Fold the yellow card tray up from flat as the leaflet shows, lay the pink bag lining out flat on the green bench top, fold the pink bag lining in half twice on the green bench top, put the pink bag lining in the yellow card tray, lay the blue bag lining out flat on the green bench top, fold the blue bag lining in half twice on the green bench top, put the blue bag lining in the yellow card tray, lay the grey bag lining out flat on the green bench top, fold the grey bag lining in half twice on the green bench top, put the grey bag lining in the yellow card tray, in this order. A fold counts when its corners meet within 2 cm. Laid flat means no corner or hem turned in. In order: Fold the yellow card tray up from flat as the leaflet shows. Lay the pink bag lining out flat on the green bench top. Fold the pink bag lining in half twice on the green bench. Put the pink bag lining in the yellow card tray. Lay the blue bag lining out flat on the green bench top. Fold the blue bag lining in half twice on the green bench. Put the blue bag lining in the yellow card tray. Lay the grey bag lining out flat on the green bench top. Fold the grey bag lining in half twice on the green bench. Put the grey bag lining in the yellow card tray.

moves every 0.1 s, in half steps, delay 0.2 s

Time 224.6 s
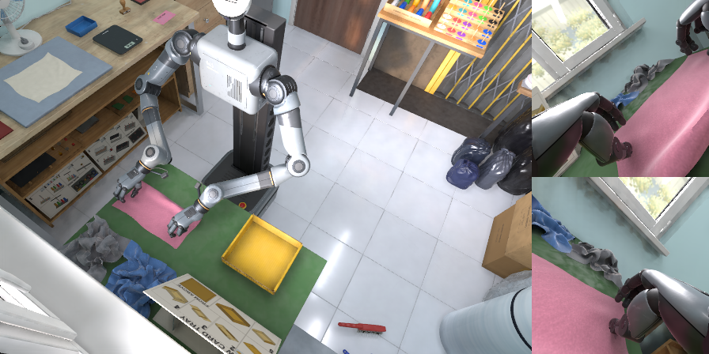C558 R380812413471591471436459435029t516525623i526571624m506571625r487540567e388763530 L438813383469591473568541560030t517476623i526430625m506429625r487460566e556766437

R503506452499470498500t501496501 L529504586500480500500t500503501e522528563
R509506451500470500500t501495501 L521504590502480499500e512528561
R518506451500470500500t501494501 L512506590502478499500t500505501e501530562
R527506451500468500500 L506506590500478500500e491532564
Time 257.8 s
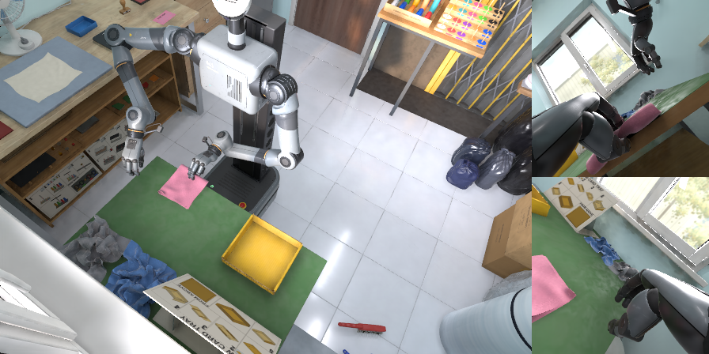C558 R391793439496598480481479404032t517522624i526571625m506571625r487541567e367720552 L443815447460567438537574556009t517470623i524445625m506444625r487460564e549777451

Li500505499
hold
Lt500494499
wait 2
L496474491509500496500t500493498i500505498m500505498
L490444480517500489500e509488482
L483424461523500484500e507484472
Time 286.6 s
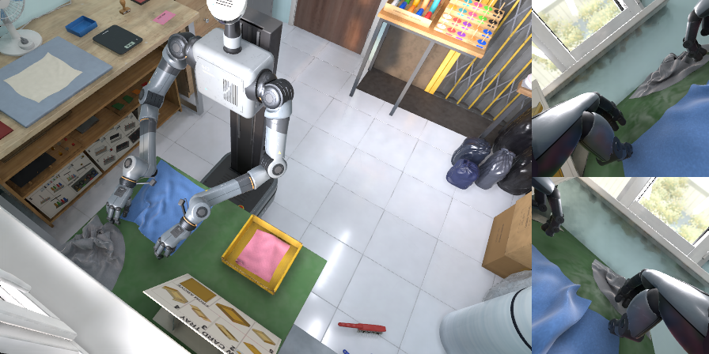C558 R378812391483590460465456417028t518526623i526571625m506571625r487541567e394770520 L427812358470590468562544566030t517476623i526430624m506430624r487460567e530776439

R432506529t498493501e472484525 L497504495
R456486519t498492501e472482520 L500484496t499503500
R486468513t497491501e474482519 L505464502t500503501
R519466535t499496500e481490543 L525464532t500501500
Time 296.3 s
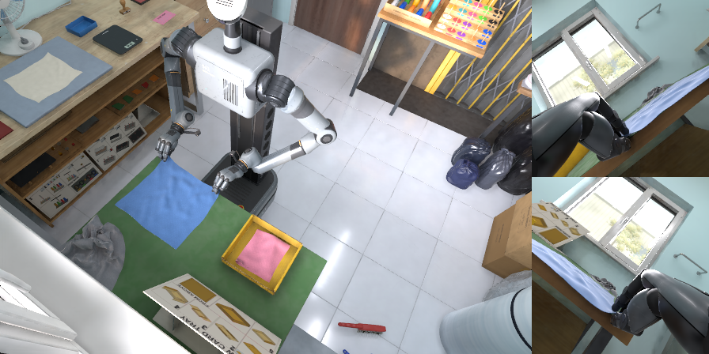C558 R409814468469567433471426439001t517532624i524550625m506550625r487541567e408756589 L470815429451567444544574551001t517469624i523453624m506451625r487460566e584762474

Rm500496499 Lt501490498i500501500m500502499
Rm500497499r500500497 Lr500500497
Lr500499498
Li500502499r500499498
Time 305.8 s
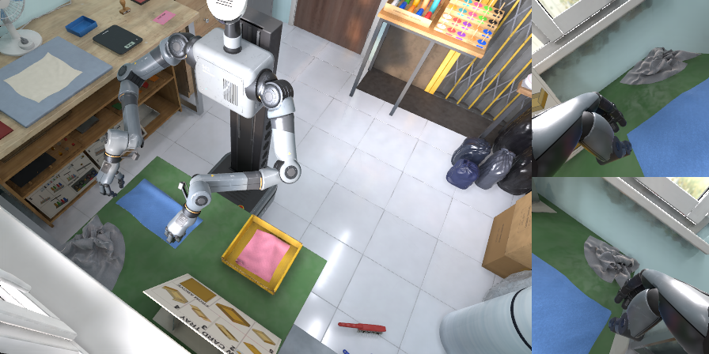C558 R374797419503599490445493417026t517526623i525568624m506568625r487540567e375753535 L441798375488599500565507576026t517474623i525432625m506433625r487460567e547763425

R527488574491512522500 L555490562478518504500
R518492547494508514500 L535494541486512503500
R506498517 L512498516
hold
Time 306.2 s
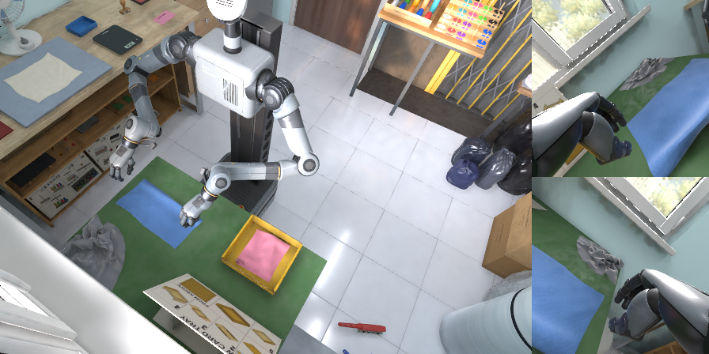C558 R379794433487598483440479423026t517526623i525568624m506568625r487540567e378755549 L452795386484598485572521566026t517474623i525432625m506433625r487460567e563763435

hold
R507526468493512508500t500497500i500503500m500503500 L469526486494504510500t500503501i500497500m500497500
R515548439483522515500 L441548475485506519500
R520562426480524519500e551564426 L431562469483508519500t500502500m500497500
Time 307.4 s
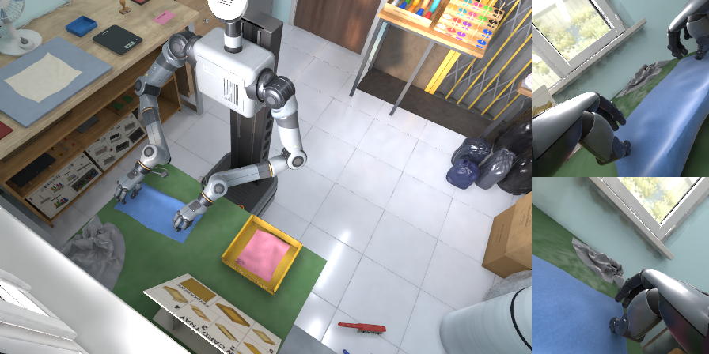C558 R381812411473591469441459430028t516526623i526571624m506570625r487540567e387766530 L442813391471591471565541564028t517473623i526429625m506429625r487460567e553779456

R508510447499470498500t501493502 L521506588500480500500t500507501e501514602
R516510446500468500500 L512508588500480500500e492508602
R524510444500468500500t501492502 L504508589501478497500t500508502e485502596
R534512441499468498500 L493508590501476497500t500509502e477500589
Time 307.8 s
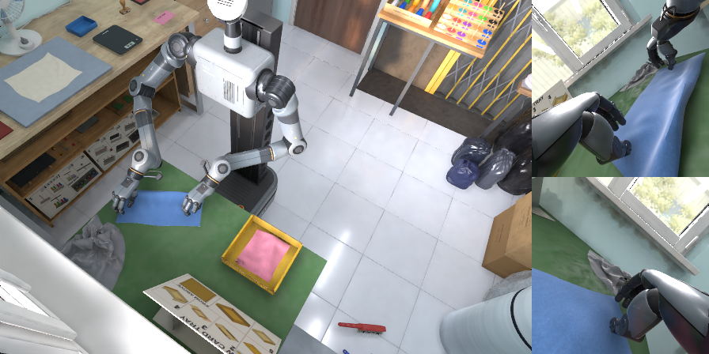C558 R382812399481591464458459419029t516526623i526571624m506570625r487540567e384763524 L447813409475591467555541573028t517473623i526429625m506429625r487460567e554781477

R543514441499466498500t502492501 L482508587502476499500e475500559
R548514439502464499500 L470510579502476499500t500510501e469506519
R555514435502464499500t502491501 L456512570502476499500t500510501e456512492
R562514436499464498500t503492501 L445512560502476499500t501511501e439518479
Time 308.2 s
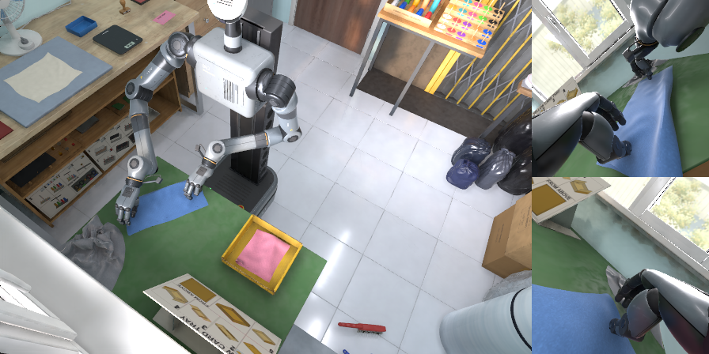C558 R391812387490592461480460411030t516525623i526571624m506570625r487540567e383758514 L444812427481591464541541581028t516474623i526429625m506429625r487460567e549782490

R564512444499466498500t503492501 L442506550502476499500t501512501e429516477
R542492466499480498500t503492502 L461486530t502513501e449510487
R517470494 L486468509e482502495
R505466538501502497500t502496501 L513464494504514498500t501505501
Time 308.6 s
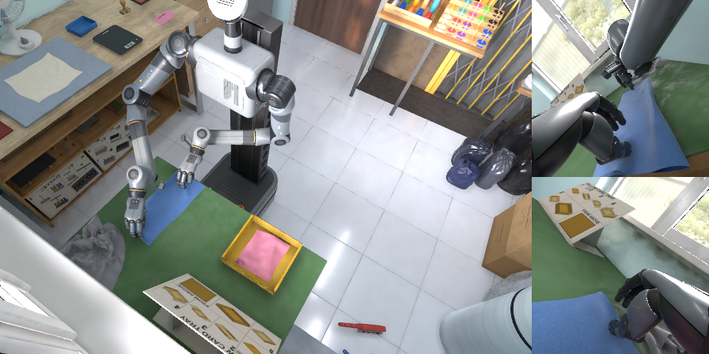C558 R403811377499592460500460408035t517520624i526571624m506570625r487540567e385754502 L434811438487591462529540587035t517481624i526429625m506429625r487460567e537785486

R507470579502506499500t499504499 L531472490505528497500t500495500
R509480600504508500500t498507499e457488581 L539480488505536497500t499492500
R508482603504508500500t498506499e462484581 L538482486505538496500t499492499
R504486600504508500500e469484582 L534484483505536496500
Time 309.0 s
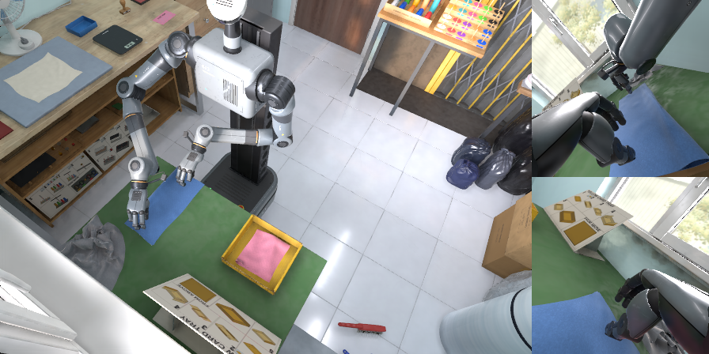C558 R404805390498592461496461408035t518519624i526571624m506571625r487540567e377751514 L439805436483593467544537582036t517482624i526429625m506429625r487460567e546783483

R504486600504508500500e475484581 L536484482505536497500
R507484601504508500500e479478579 L537482484505536497500
R510484602506508499500e485476579 L535482485505536497500
R521488599506508499500e493482572 L528486489504528498500
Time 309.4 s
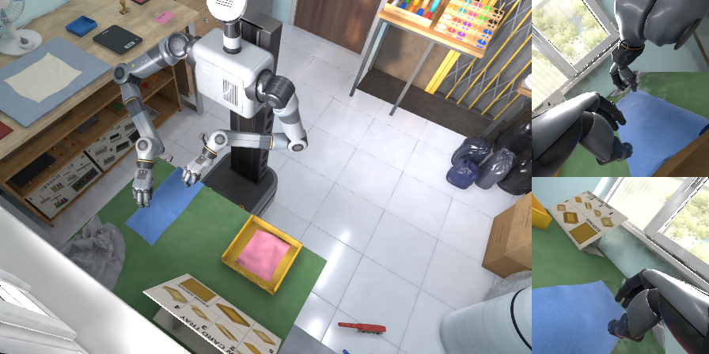C558 R405801412496593464490464407032t517522624i526571624m506571625r487540567e371747532 L446802433478594476566533568031t517477624i526429625m506429625r487460567e561778474

R534494597506508499500e499490567 L520490490502520499500
R550498594504508500500e506500557 L509496496501510497500
R562500590504510500500e512510548 L502498499
R567502587504510500500e518516542
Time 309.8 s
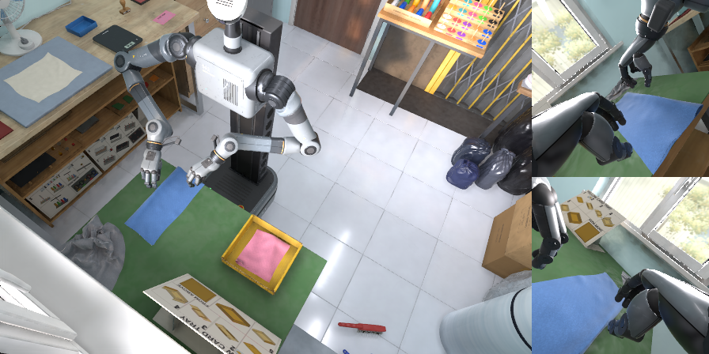C558 R412799432495594467484467407032t517522624i526571624m506571625r487540567e371745546 L450800431475595482576531557031t517477624i526429625m506429625r487460567e569773465

R562502581506508499500e518516538
R541500551
R513502518502502499500
hold
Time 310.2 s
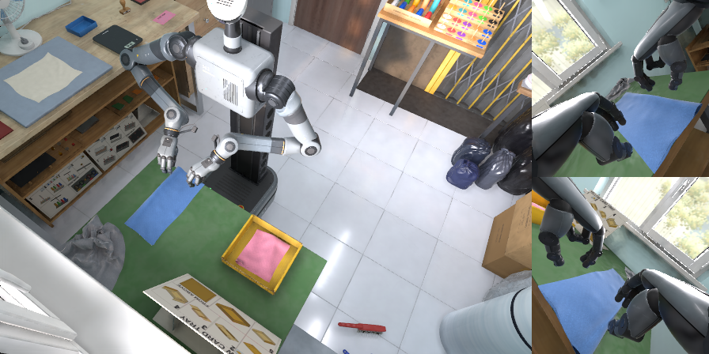C558 R424799448493595470479469407032t517522624i526571624m506571625r487540567e374748554 L451799431476595482576530557031t517477624i526429625m506429625r487460567e569773465

hold
hold
hold
R503500501 L501498502
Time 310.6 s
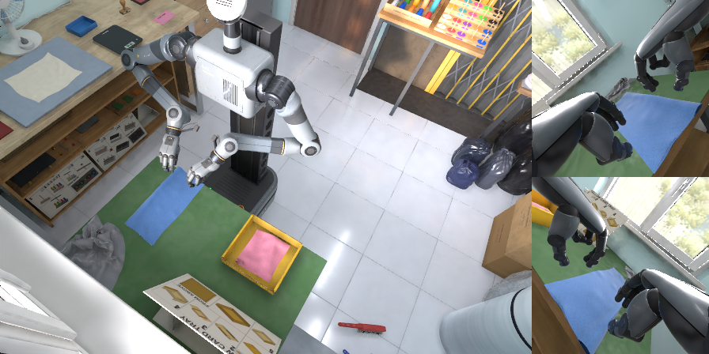C558 R424799448493595470478469407032t517522624i526571624m506571625r487540567e375748554 L450800431476595482576530557031t517477624i526429625m506429625r487460567e569773465

R504500503 L502498504
hold
hold
hold
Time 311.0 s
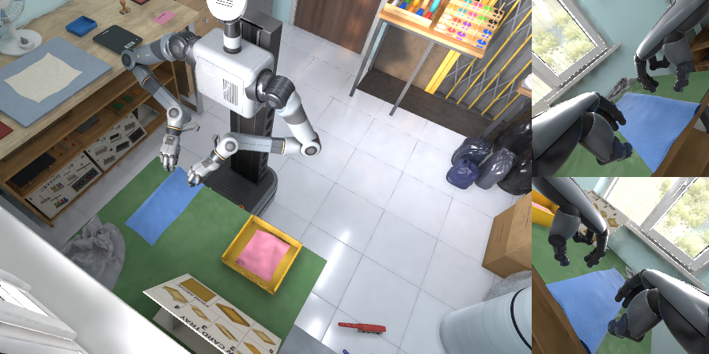C558 R424799448493595470478470407032t517522624i526571624m506571625r487540567e375748554 L451799431476595482576530557031t517477624i526429625m506429625r487460567e569773466

hold
R498514477496498502500t500495500i501505501m500506500 L472514489497502504500t500506500i501495500m500494500
R496528455490496503500t500489500i501511501m500512500 L447528479495504507500t500511500i501489500m500489500
R496536451490494503500t500484500i501516500m500516500 L441536475495506509500t500516500i501484500m500484500
R496538460492496502500t500482500i502518500m500518500 L452538479495504507500t500518500i502482500m500483500
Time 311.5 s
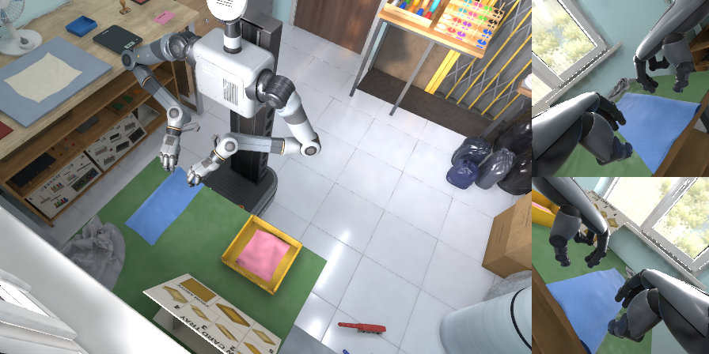C558 R424801445493595468479468408037t517520624i526573625m506573625r487540567e376751552 L447801430474595481576532556036t517480624i526427625m506427625r487460567e565775464

R500538478t500486500i501514500m500514500 L472538489t500515500i501486500m500486500
R503534496i501508500m500508500e507512496 L494534501499502503500
R509520514 L511522519
R514510524500500500500 L522504532
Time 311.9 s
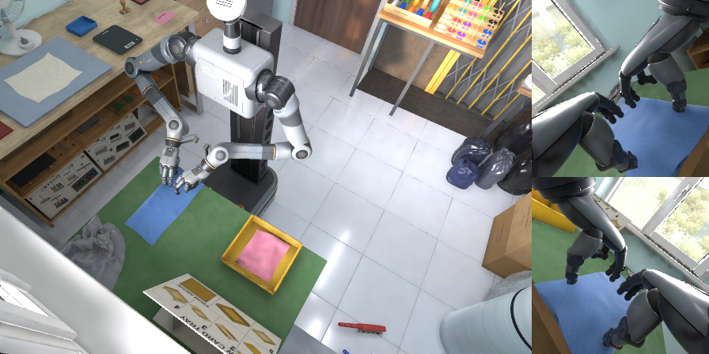C558 R424809438493593464482463409075t517502624i528593625m506593625r487540567e378756549 L438809426470593479576537553075t517499624i528407625m506407625r487460567e560778465

R511490519496500500500t502493499 L517486525499500503500
R506470517489500501500t502491499 L512466516495498507500t501505499
R518470538479500503500e508494543 L526466534488498517500e540482563
R538488564471500505500t500499500e521500561 L544484559484500526500t500501500
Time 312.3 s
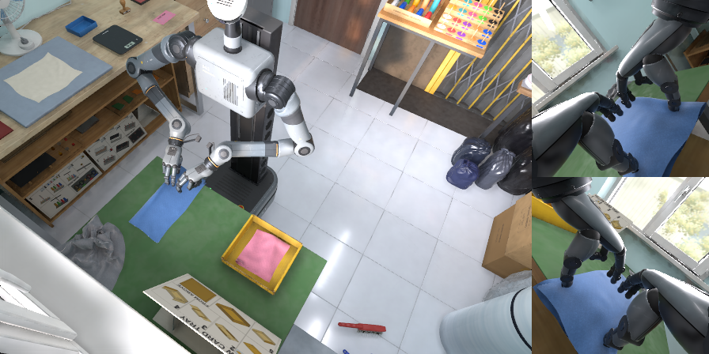C558 R426808442492592462482461410078t517500624i528594625m506594625r487540567e379755553 L442808431468592478576539553078t516500624i528406625m506406625r487460567e564777470

R536504560474500506500t500501500 L541504558483500524500t500499500e532464644
R524514540482500504500 L525516537487500515500e501472631
R512522521487500502500 L514524520492500511500t500499500e485478601
R507526514487500502500 L511528514495500509500e499484549
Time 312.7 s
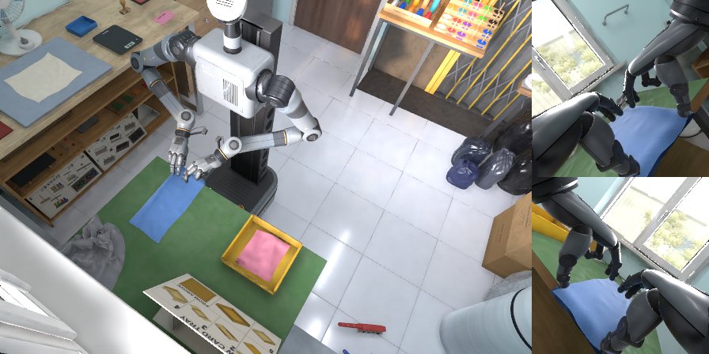C558 R432805452489584447484446418080t517498624i528595625m506594625r487540567e383755562 L449805441455583468568555548080t517501623i528406625m506405625r487460567e570770495

R509524518487500502500 L513530518495502507500e523490489
R512522521489498501500 L514526520494502510500e539494439
R506534513484500503500 L511536513492502515500e539500388
R496556500474500506500 L503556496485500523500e518512358
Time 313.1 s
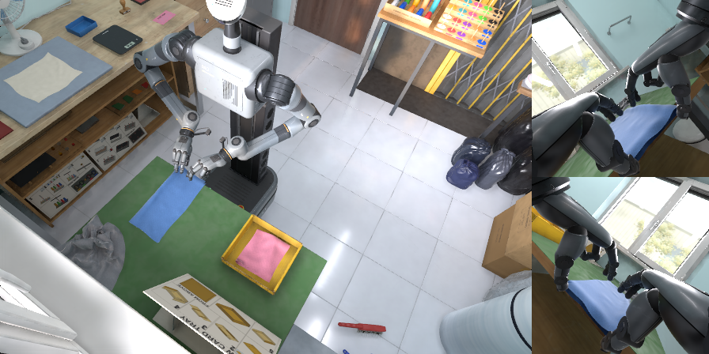C558 R434810456488579439484438423079t517499624i528595625m506594625r487540567e385757564 L451810444450579464565561545079t517501623i528406625m506405625r487460567e574768497

R484558481474500506500 L490556474485502523500e489520381
R471532459486498503500 L475532454
R471500459 L474500459
R483474479 L486474480
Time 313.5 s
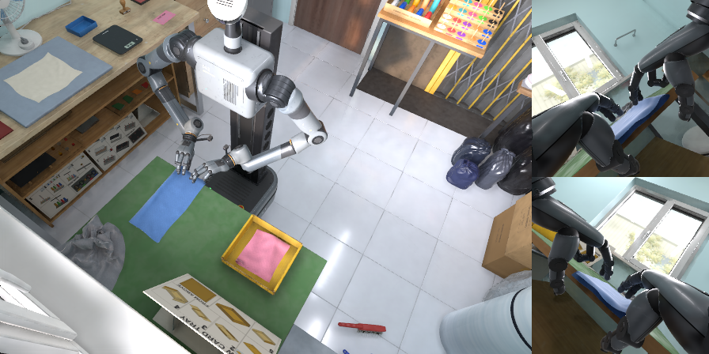C558 R432820454485567428487426434080t517499624i528595625m506594625r487540567e387762559 L450820442439567457555574538079t517501623i528406625m506405625r487460567e573771474

R498468496 L496468497500500500500
R501482502 L500480500
hold
L499500498
